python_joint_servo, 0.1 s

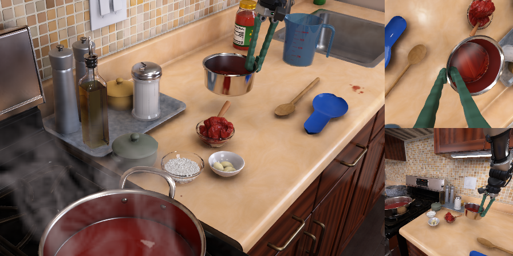R joints 17 44 -1 85 15 50 5, 629 -141 1039, 9 16 -98, 54 82 18, 4. Torso joints 305. Camera 73 902 1559, 49 -69 -53, -79 -60 5
arm.servo_j([0.299, 0.762, -0.021, 1.481, 0.264, 0.867, 0.095])
arm.gripper.move(0.004)
torso.move(0.305)

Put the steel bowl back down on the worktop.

arm.servo_j([0.296, 0.831, -0.037, 1.390, 0.281, 0.870, 0.149])
arm.gripper.move(0.000)
